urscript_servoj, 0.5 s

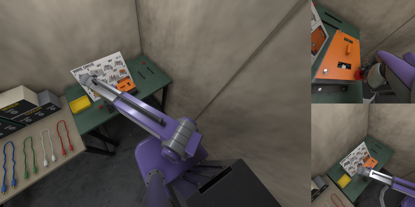R joints -29 87 181 -27 -114 131, 608 204 129, -1 -1 -100, -31 -95 1, 2, tips 2 47 115, 24 64 123, 6 64 122, -8 30 72, -18 31 63. Torso joints 713. Base. Camera 13 140 827, 45 -23 -86, -46 -89 0
servoj([-0.4977, 1.5175, 0.181, -0.4734, -1.9825, 2.2901])
rq_move(249)
set_thumb([0.002, 0.047, 0.115])
set_index([0.024, 0.064, 0.123])
set_middle([0.006, 0.064, 0.122])
set_ring([-0.008, 0.030, 0.072])
set_little([-0.018, 0.031, 0.063])
set_torso([0.713])
set_base([0.000, 0.000, 0.0000])

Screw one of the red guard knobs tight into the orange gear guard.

servoj([-0.4981, 1.5185, 0.183, -0.4690, -1.9804, 2.2891])
rq_move(131)
set_thumb([0.018, 0.014, 0.122])
set_index([0.024, 0.073, 0.123])
set_middle([0.006, 0.073, 0.123])
set_ring([-0.009, 0.031, 0.077])
set_little([-0.018, 0.033, 0.070])
